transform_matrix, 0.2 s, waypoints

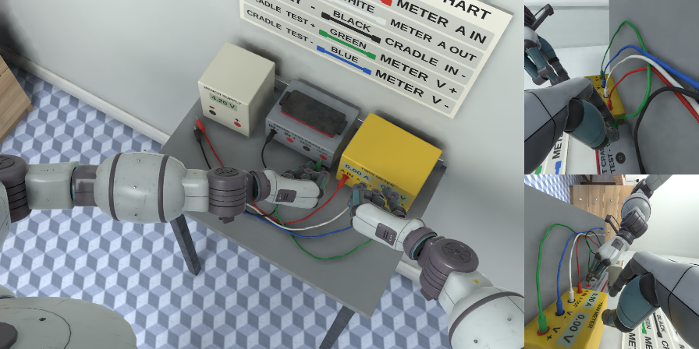R 690 -191 154, 81 31 -50, -33 94 5, 16, tips 21 33 153, 23 83 155, 8 55 93. L 719 -48 51, 86 0 -50, -3 100 -5, 0, tips 22 -45 153, 24 -71 156, 9 -56 80. Base. Camera 156 -221 1290, 36 20 -91, 49 -87 0
right matrix: -0.488 -0.331 0.807 0.690 -0.122 0.942 0.312 -0.191 -0.864 0.054 -0.501 0.154; gripper: 0.016; thumb: 0.021 0.033 0.153; index: 0.023 0.083 0.155; middle: 0.008 0.055 0.093
left matrix: -0.501 -0.030 0.865 0.719 -0.057 0.998 0.002 -0.048 -0.863 -0.048 -0.502 0.051; gripper: 0.000; thumb: 0.022 -0.045 0.153; index: 0.024 -0.071 0.156; middle: 0.009 -0.056 0.080
base: 0.000 0.000 0.000

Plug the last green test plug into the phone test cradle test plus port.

right matrix: -0.488 -0.331 0.808 0.690 -0.122 0.942 0.312 -0.191 -0.864 0.054 -0.500 0.154; thumb: 0.022 0.033 0.153; index: 0.022 0.083 0.155; middle: 0.009 0.054 0.093
left matrix: -0.502 -0.039 0.864 0.721 -0.060 0.998 0.010 -0.049 -0.863 -0.047 -0.503 0.052; thumb: 0.024 -0.052 0.151; index: 0.025 -0.063 0.153
